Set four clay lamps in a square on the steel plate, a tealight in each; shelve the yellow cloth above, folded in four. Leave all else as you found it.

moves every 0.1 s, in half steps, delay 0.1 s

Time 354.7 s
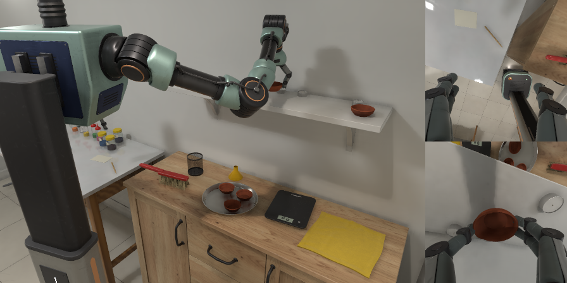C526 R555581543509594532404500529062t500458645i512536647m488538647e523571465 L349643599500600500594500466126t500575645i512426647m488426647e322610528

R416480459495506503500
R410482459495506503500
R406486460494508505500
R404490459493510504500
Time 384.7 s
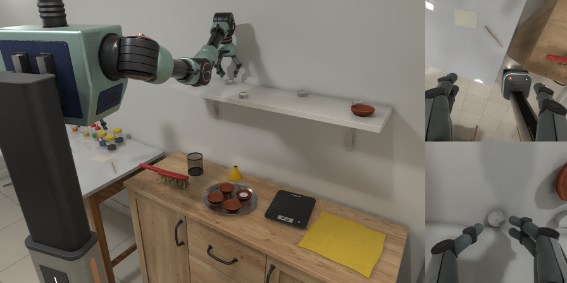C526 R516583601509598520410500544043t500469645i512530647m488529646e482563524 L349643598500600500594500466126t500575645i512426647m488426647e322610528

hold
hold
hold
R499508498t500498500i500502500m500502500
R500520500t500493500i500507500m500508500
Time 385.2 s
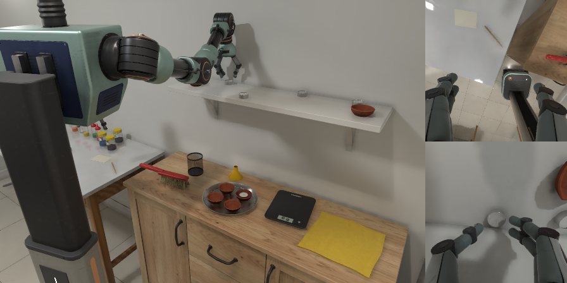C526 R516584601509598519410500544043t500469645i512530647m488529646e482563524 L349643598500600500594500466126t500575645i512426647m488426647e322610528

R499528502499500502500t500493500
R500526500
R500522500
R500516500
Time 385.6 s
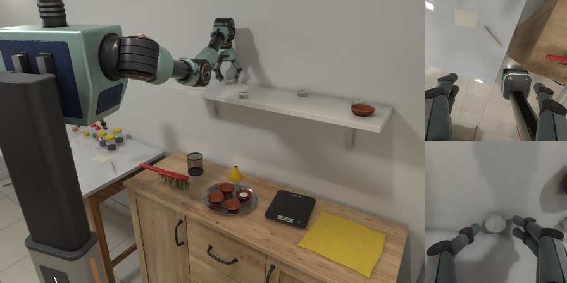C526 R516589602509598519410499544056t500463645i512536647m488536646e482564524 L349643598500600500594500466126t500575645i512426647m488426647e322610528

hold
hold
hold
Ri500501500
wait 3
R499500496
Ri500501500
hold
Ri500502500
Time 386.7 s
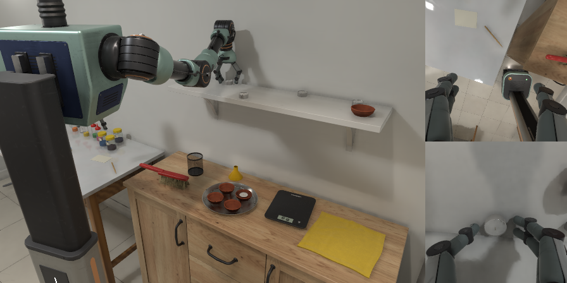C526 R516591602509598519410499544057t500462645i512537646m488537646e482565524 L349643598500600500594500466126t500575645i512426647m488426647e322610528

hold
Rt500505500i500496500m500495500
hold
Rt500505500i500495500
Rt500505500i500495500m500495500
Rt500505500i500495500m500496500
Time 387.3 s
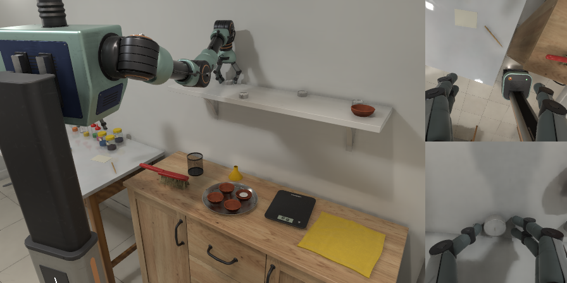C526 R516591602508598519410499544049t500467646i512534646m488533646e482565524 L348643598500600500594500466126t500575645i512426647m488426647e322610528

Rt500505500i500495500m500496500
Rt500505500m500496500
Rt500505500i500495500m500496500
Rt500505500m500496500
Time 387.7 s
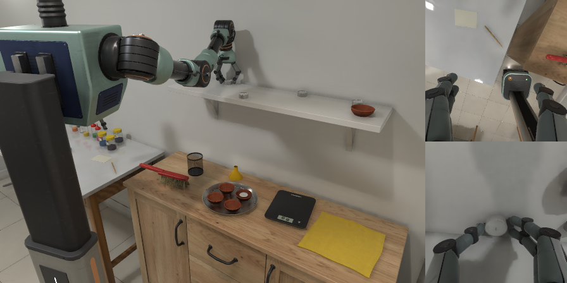C526 R516591602508598519410499544040t500473646i512531646m488528646e482565524 L348643598500600500594500466126t500575645i512426647m488426647e322610528

Rt500505500i500495500m500496500
Rt500505500i500495500m500496500
Rt500500499m500501500
Rt500499500i500495500
Rt500503499i500499500m500498500
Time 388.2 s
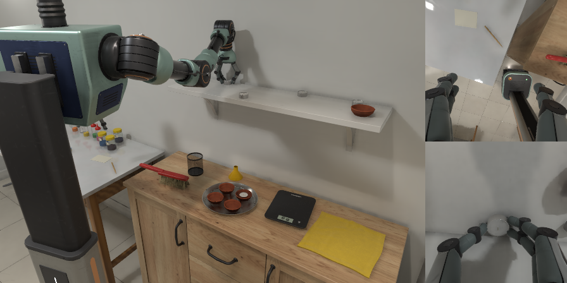C526 R516591602508598519410499544033t500477646i512527646m488526647e482565524 L348643598500600500594500466126t500575645i512426647m488426647e322610528

Rt500508498i500497499m500495499
hold
hold
R499496496i500496500m500495499
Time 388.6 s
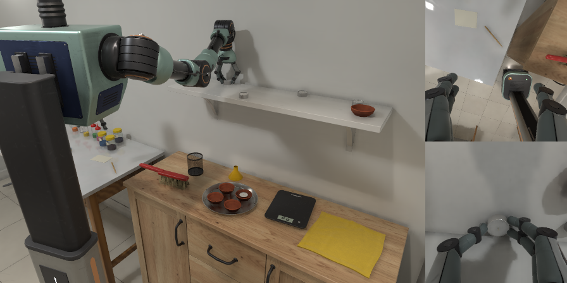C526 R516591602508598519410499544032t500478645i512527646m488526647e482565524 L349643598500600500594500466126t500575645i512426647m488426647e322610528

R499492496499502498500
R499486496
R497482495t500504499i500497499m500496499
R498478493
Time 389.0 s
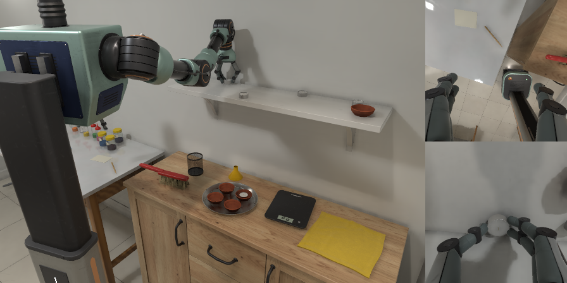C526 R516590602510598518411500545031t500478645i512527647m488526647e482565524 L349643598500600500594500466126t500575645i512426647m488426647e322610528

R496478493
R496478493
R497482495
R499488496
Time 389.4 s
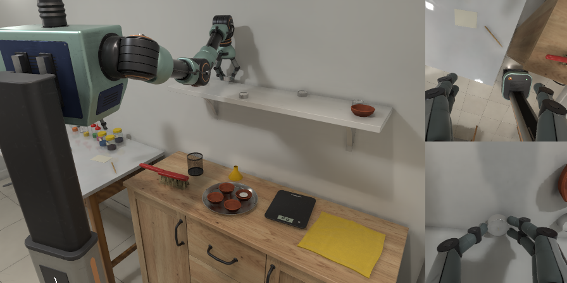C526 R515586601510598518411500545032t500478645i512527646m488526647e482564524 L349643598500600500594500466126t500575645i512426647m488426647e322610528

hold
hold
hold
R500498494504496499500
R503496490507492498500
